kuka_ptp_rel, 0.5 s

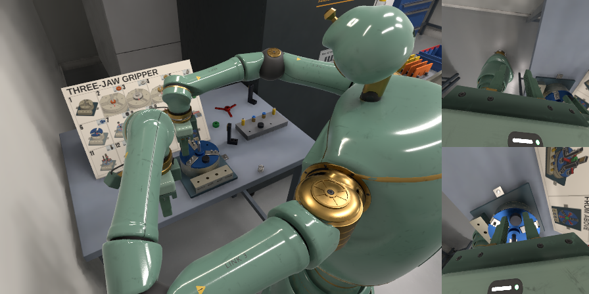R joints 109 -11 -103 53 -106 101 -20, 546 88 91, 0 0 -100, 78 -62 0, 31. L joints 100 71 -70 124 150 -134 -19, 399 322 169, -1 1 -100, 83 -56 -1, 38. Torso joints 261. Base. Camera 77 567 685, 42 -62 -67, -83 -56 0

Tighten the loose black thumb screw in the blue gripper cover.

R: PTP_REL {A1 0.66, A2 -0.53, A3 -1.38, A4 -0.83, A5 2.01, A6 -0.42, A7 -59.99}
L: PTP_REL {A1 0.05, A2 0.03, A3 0.01, A4 0.01, A5 0.06, A6 -0.03, A7 0.01}
